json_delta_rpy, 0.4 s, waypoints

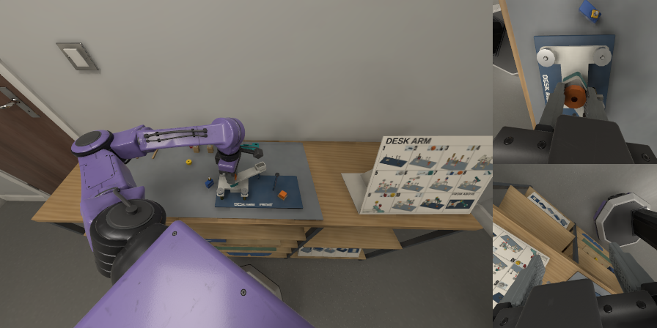R 391 -335 301, 0 0 -100, -99 10 0, 94. L 364 272 114, 0 0 -100, 93 36 0, 30. Base. Head 34 52. Camera 113 42 614, 52 34 -78, 56 -83 0

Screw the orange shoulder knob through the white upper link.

{"right": {"position": {"x": 0.1, "y": 0.1, "z": 0.0}}, "left": {"position": {"x": 0.1, "y": 0.0, "z": -0.1}, "grip": 0.43}}
